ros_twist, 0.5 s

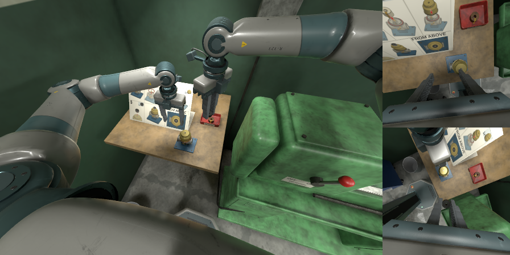R 501 74 1174, 0 -1 -100, 87 -48 0, 25. L 532 252 1028, 0 0 -100, 2 -100 0, 80. Base. Head 18 52. Camera 129 25 1559, 58 19 -79, 31 -95 0

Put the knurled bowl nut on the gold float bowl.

right_twist: {linear: {x: 0.033, y: 0.141, z: -0.189}, angular: {x: 0.00, y: 0.00, z: 0.00}}
right_gripper: {position: 0.016}
left_twist: {linear: {x: 0.025, y: 0.235, z: 0.040}, angular: {x: 0.01, y: 0.00, z: 0.00}}
left_gripper: {position: 0.080}
cmd_vel: {linear: {x: 0.000, y: 0.000}, angular: {z: 0.000}}
head: {pan: 0.00, tilt: 0.00}
